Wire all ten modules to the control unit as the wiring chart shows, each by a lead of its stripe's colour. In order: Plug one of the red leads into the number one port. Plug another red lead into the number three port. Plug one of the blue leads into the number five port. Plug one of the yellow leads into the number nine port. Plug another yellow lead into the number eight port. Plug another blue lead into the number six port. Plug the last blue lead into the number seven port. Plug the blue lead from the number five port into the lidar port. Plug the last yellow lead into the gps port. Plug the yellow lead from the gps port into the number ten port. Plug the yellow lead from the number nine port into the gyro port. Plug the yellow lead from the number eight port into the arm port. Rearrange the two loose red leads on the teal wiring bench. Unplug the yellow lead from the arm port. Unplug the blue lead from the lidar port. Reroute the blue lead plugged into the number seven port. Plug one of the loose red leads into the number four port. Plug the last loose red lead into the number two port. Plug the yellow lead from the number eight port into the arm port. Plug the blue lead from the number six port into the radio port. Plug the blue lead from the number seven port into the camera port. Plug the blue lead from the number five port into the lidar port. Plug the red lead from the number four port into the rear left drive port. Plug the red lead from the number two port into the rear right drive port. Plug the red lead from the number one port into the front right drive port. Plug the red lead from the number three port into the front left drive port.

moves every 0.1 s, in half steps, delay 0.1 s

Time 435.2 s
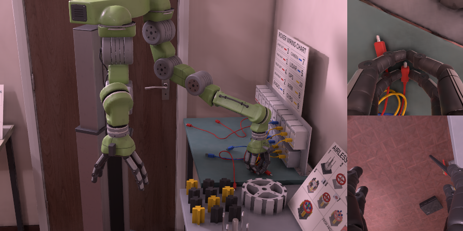C522 R459667532496600500597504475126t518426647i518574647m482574647r482426647e452631605 L585734662502600497415500447000t519506645i518496644m482488646r482512646e527647710

L496494502500504500500i500516491m500522489
L496490500500504500500m500522490r500478490
L492488500500506502500t500489495
L488484502502510502500
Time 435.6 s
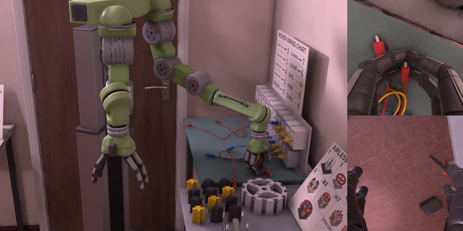C522 R459667532496600500597504475126t518426647i518574647m482574647r482426647e452631605 L584733662501600497414500450000t519506645i518496644m482488646r482512646e527647710

L480482500504516502500
L474480498504520502500i500515492m500521490
L468478499504526502500t500490495r500479491
L464478501504530502500i500514493m500520491r500480491
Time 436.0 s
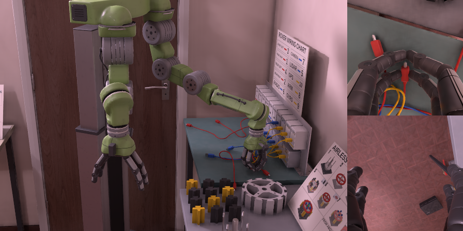C522 R459667532496600500597504475126t518426647i518574647m482574647r482426647e452631605 L579729662500600500407500463000t519506645i518496644m482488646r482513646e523647710

L460478505504534502500t500491495i500513493m500519491
L458478507504536500500t500491496m500519492r500481492
L460480513504536500500i500513494m500518492
L462480517502536502500
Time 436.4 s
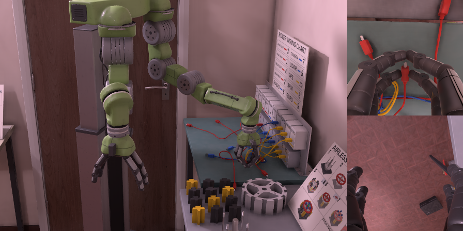C522 R459667532496600500597504475126t518426647i518574647m482574647r482426647e452631605 L572725664501600502401501484000t519507645i518496645m482488647r482513646e518647712

L464480519500538502500t500492496i500512494
L464480521500538500500t500503501i500495502m500503500r500496500
L464482521500538500500
L464482521502536502500m500504500r500495500
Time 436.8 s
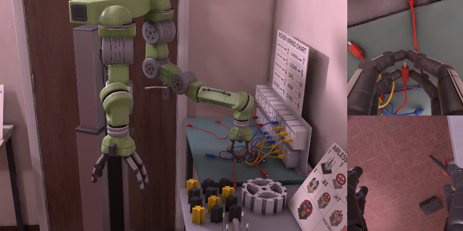C522 R459667532496600500597504475126t518426647i518574647m482574647r482426647e452631605 L565720669502600502401501516000t519509646i518493646m482487648r482513648e509649718

L464480523502536502500m500506499r500493499
L464480523500536502500m500507498r500493498
L466484525500538502500m500508497r500492497
L468486527500538500500r500492497
